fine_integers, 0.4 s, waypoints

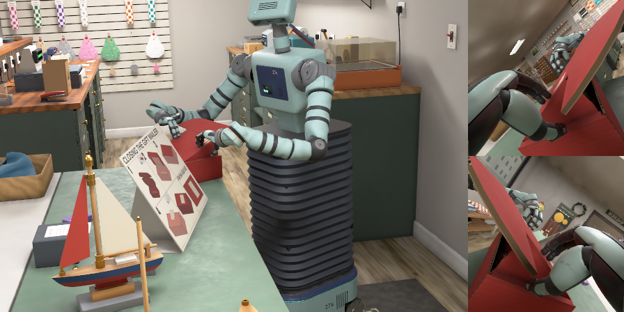R 508 -122 119, -2 60 -80, 28 77 57, 42, tips 13 12 104, 17 67 105, 3 67 105. L 509 108 119, -2 -60 -80, -30 77 -57, 43, tips 13 -12 104, 18 -67 105, 4 -68 105. Base. Camera 1565 1934 664, -52 -81 -26, -83 55 -4
50838,-12216,11936,-4043,-28491,-9509,4223,1260,1190,10438,1738,6662,10498,332,6686,10543,50906,10774,11904,4265,-28479,9442,4309,1284,-1172,10395,1763,-6724,10509,370,-6757,10517,0,0,0

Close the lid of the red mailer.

50463,-12303,11195,-2853,-31340,-7057,4134,1275,1181,10436,1740,6437,10483,300,6736,10545,50497,10839,11245,2918,-31354,7086,4288,1305,-1198,10394,1762,-6742,10508,372,-6748,10513,0,-9,0
